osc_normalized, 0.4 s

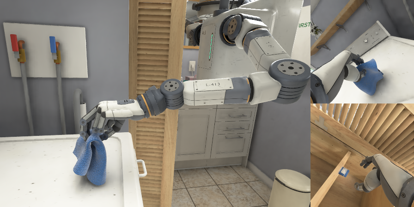R 399 -345 1170, 99 -3 -12, 3 100 -1, 59, tips 15 10 124, 24 84 126, 6 83 125, -10 40 66, -22 39 59. L 526 333 1040, 51 2 -86, -86 -3 -51, 10, tips 16 -42 122, 23 -67 125, 6 -67 124, -10 -43 56, -22 -42 51. Camera 471 789 1256, -19 -95 -26, -98 19 4

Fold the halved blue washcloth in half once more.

[0.000, 0.000, 0.000, 0.000, 0.000, 0.000, -0.23, 0.000, 0.000, 0.000, 0.000, 0.000, 0.000, 0.000, 0.000, 0.000, 0.000, 0.000, 0.000, 0.000, 0.000, 0.000, -0.093, 0.000, -0.075, -0.006, 0.319, 0.001, 0.99, 0.000, 0.000, 0.000, 0.000, 0.000, 0.000, 0.000, 0.000, 0.000, 0.000, 0.000, 0.000, 0.000, 0.000, 0.000]
